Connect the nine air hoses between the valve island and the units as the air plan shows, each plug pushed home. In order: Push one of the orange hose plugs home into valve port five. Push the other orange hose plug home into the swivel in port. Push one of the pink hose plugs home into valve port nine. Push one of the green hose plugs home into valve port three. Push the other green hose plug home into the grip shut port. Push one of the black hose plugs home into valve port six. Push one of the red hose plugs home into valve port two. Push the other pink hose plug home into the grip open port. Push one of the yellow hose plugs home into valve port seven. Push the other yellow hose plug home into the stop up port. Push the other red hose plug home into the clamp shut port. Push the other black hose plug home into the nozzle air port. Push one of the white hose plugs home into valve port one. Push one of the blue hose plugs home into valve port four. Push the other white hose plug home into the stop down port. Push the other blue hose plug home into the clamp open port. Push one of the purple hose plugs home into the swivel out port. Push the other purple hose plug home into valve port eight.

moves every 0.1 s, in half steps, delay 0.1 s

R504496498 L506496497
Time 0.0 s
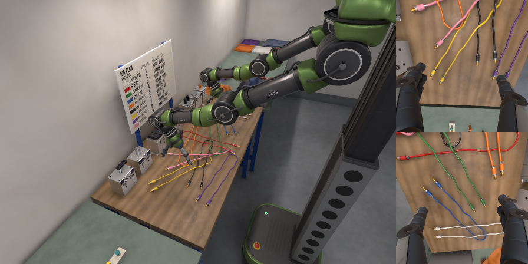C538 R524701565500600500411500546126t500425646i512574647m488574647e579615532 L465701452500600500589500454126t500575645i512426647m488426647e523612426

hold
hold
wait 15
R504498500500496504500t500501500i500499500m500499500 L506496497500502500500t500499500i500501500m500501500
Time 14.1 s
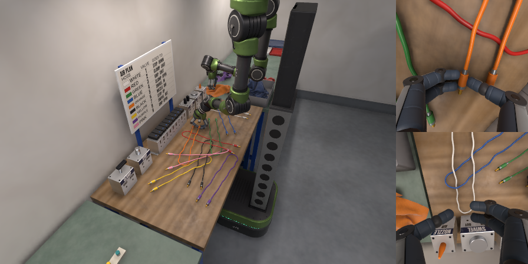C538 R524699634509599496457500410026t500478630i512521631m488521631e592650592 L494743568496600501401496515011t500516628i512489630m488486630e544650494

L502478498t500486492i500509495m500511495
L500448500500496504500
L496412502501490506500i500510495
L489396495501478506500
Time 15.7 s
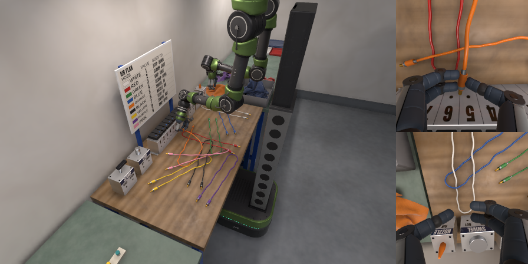C538 R524699634509599496457500410026t500478630i512521631m488521631e592650592 L465729541500600500450500414008t500513627i512488630m488488630e537649499

hold
L498508500
hold
hold
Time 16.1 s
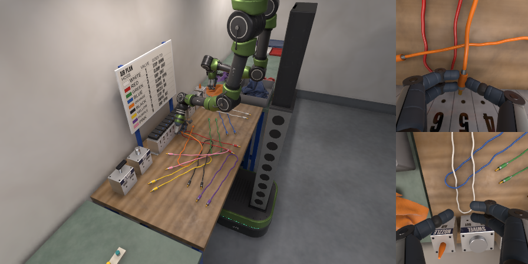C538 R524699634509599496457500410026t500478630i512521631m488521631e592650591 L464732540500600500453500412008t500513627i512488630m488488630e533649502

Lt500489494m500510494
hold
hold
hold
hold
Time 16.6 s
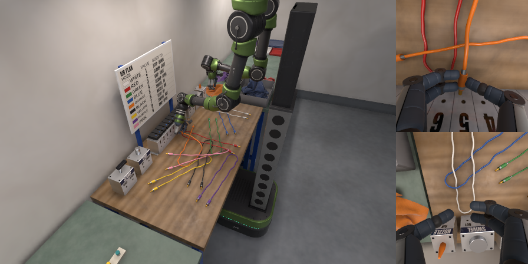C538 R524699634509599496457500410026t500478630i512521631m488521631e592650592 L464732540500600500453500412008t500513627i512488630m488488630e533648502

hold
L486500498502498504500
L472502499505498507500
L468502500
L476504503503498506500
L482504504
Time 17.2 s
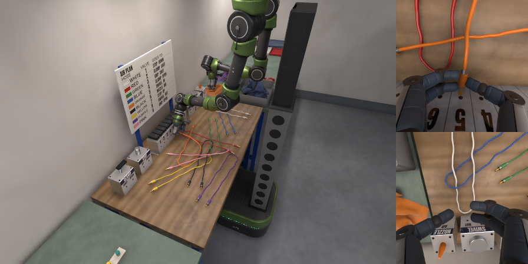C538 R524699634509599496457500410026t500478630i512521631m488521631e592650592 L460733540497600501454500411008t500513627i512488630m488488629e532648502

L487504506
L487502506
L487500508
L485500508
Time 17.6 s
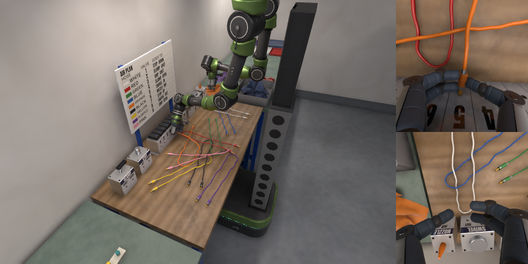C538 R524699634509599496457500410026t500478630i512521631m488521631e592650592 L457733541496600502455500411008t500513627i512488630m488488629e530648504

L485498508
L487498506
hold
hold
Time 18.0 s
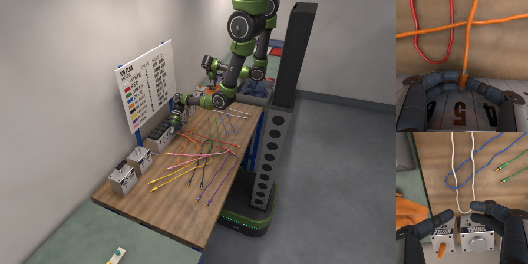C538 R524699634509599496457500410026t500478630i512521631m488521631e592650592 L455734542496600501455500411008t500513627i512488630m488488629e528647506

hold
L500498500t500492496i500508495m500508496
L506498497t500497499i500503499m500503499
L515498492498502496500t500501500i500499500m500499500
L523498489497504492500t500502500i500498500m500498500
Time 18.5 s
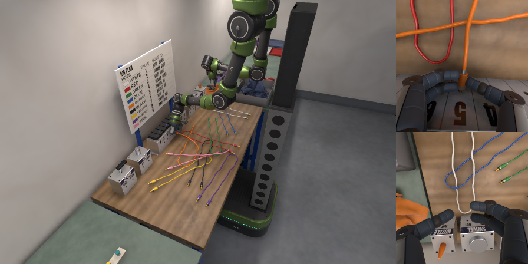C538 R524699634509599496457500410026t500478630i512521631m488521631e592650592 L456734542496600502455500411009t500514628i512488630m488487630e528647506

Lt500502499i500498499m500498499
L515500492m500498500
Li500499500m500499500
L504498498t500500501i500498501
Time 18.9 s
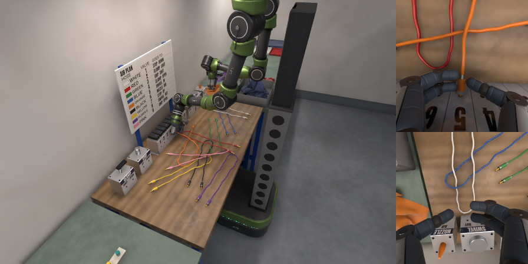C538 R524699634509599496457500410026t500478630i512521631m488521631e592650592 L458734541500600500453500412013t500516627i512486629m488485630e529648505

Lt500501502i500498501m500499501
hold
Lt500502501
Lt500496500i500505500m500505500
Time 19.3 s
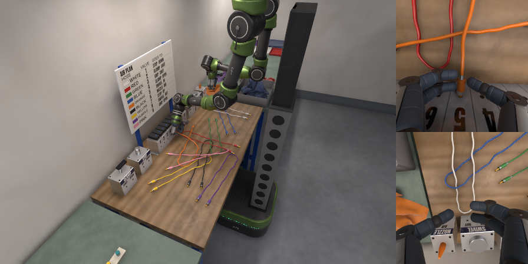C538 R524699634509599496457500410026t500478630i512521631m488521631e592650592 L458734541500600500453500412015t500517629i512484630m488484630e529648505

Li500505500m500505500
Lm500505500
Li500505500m500499500
Lt500501500i500505500
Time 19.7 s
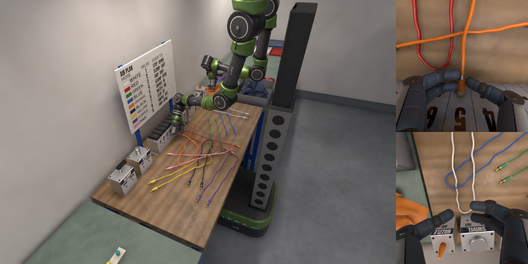C538 R524699634509599496457500410026t500478630i512521631m488521631e592650592 L458733541500600500453500412009t500514629i512489630m488487631e529648505

Li500505500
Li500505500
L500500500i500506500
L494500503i500506499
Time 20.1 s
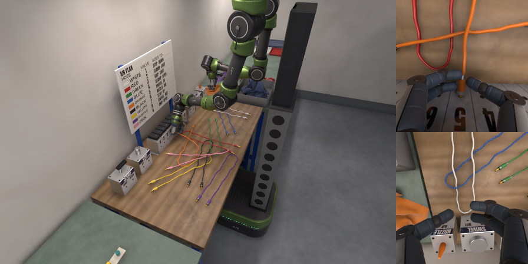C538 R524699634509599496457500410026t500478630i512521631m488521631e592650592 L458734541500600500453500412009t500515630i512492631m488486631e529648505

L487498506i500506499
L477496509500500500500t500496498i500503497m500503498
L469494512t500491495i500507495m500507497
L467494514t500486491i500511492m500511495
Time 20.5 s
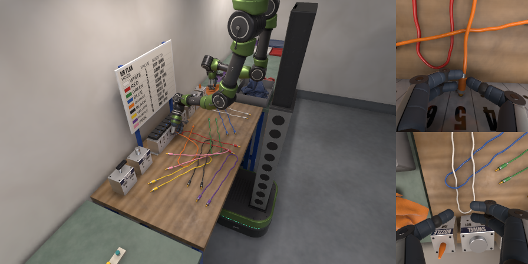C538 R524699634509599496457500410026t500478630i512521631m488521631e592650592 L458734541500600500453500412008t500514629i512493632m488487630e528647506

L469492514t500486491i500513492m500511495
L477492511
L498498500i500513492
L504498498t500489493
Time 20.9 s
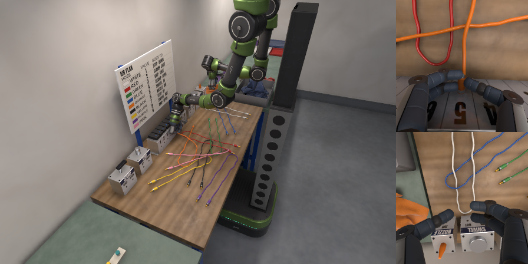C538 R524699634509599496457500410026t500478630i512521631m488521631e592650592 L456733542500600499453500412004t500511627i512493631m488488630e526646507

hold
L502498498500500500500
hold
hold
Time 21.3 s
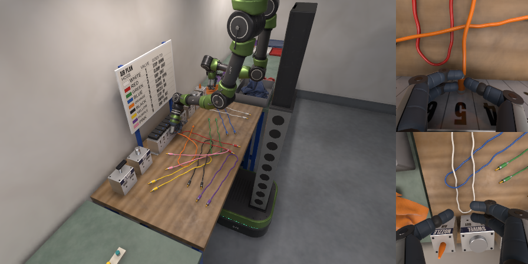C538 R523699634509599495457500410026t500478630i512521631m488521631e591650592 L456733542500600500453500412004t500511627i512494631m488488630e527647506

hold
R515490506 Lt500490494i500510493m500508495
R530478516498498500500 L502496498t500498498i500501497m500502498
R554460534 L502486498t500507501i500490499m500494500
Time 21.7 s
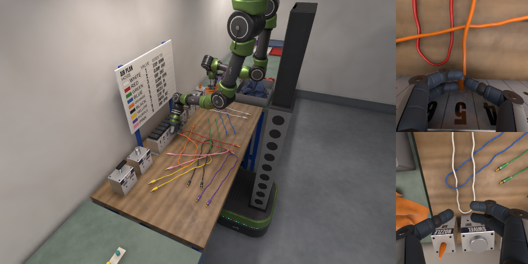C538 R525698635509599495457500410026t500478630i512521631m488521631e592650591 L456733542500600500453500412004t500511627i512494631m488488630e527647506

R575442549 L506470497502504502500t500511502i500490499m500491500
R594430561498500500500 L512446501500512500500t500511503i500487500m500491501
R605422566 L523426505500524500500t500506502i500491501m500494501
R611420567 L539412519500544498500i500495501m500498501
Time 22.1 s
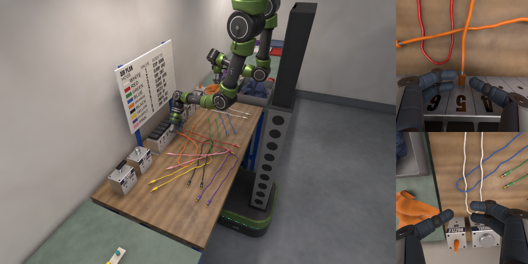C538 R536690643509599494458498409026t500478630i512521631m488521631e597650589 L457728542500600500450500413024t500522629i512482630m488480630e529648505

R613418567 L554408532500562498500
R611420565504500498500 L567408540500580498500
R602424562506502497500 L576408543500592500500
R583438552 L580410543500600500500
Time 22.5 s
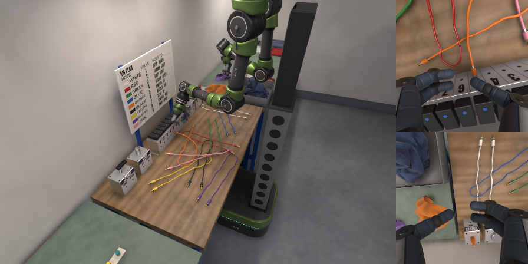C538 R553677653508599494458498409026t500478630i512521631m488521631e599649584 L465714547501600500424500435027t500522630i512479631m488479631e538649499

R563454537504500500500 L580410545500604502500
R537472522 L578414545499600506500
R519486510 L574418543501592506500
L561434535501576506500
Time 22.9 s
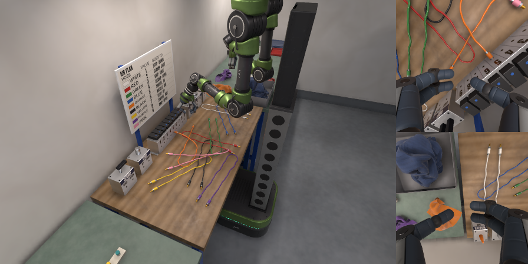C538 R563670659508600495458499409026t500478630i512521631m488521631e598649583 L477699554499600499401498484027t500522630i512479631m488479631e546650490

L546450527502556504500
L528470515502534502500
hold
hold
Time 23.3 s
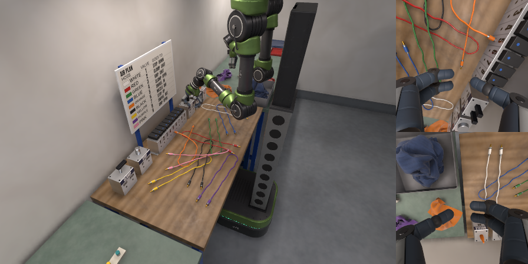C538 R563670660509600496458500409026t500478630i512521631m488521631e598649583 L484692559496600500401496515027t500522630i512479631m488479631e550649484

hold
hold
L502498498500500500500
hold
hold
R500500500
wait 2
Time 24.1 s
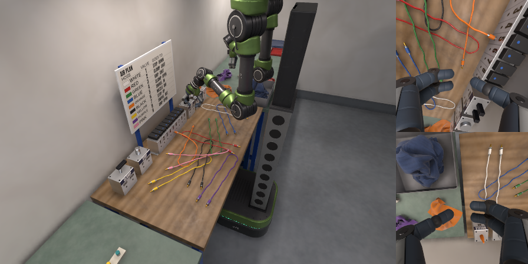C538 R563670660509600496458500409026t500478630i512521631m488521631e598649583 L485691559496600501401496516027t500522630i512479631m488479631e550649484

hold
hold
R502502498 L500504498
R502512498e500514500 L502514498e500514500
R502528498e500530500 L502530498e500530500
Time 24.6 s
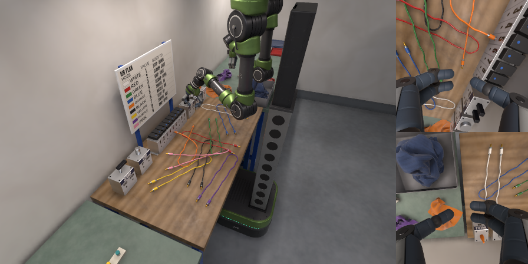C538 R563670660509600496458500409026t500478630i512521631m488521631e598649584 L485692559497600501401496516027t500522630i512479631m488479631e550649484

R502546498e500546500 L502546500e500546500
R502560498e504554498 L502562500e500554500
R502564498e504556498 L500564500e500556500
R502562498e502556498 L502562498e500556500
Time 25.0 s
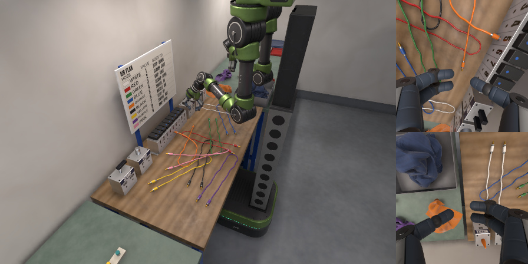C538 R563678660509600496458500409026t500478630i512521631m488521631e598655583 L485699559497600501401497516027t500522630i512479631m488479631e550655484

R502556498e500556500 L502556498e500556500
R502556498e500556500 L502556498e500556500
R502554498e500556500 L502554498e500556500
R502554500e500556500 L502554498e500556500
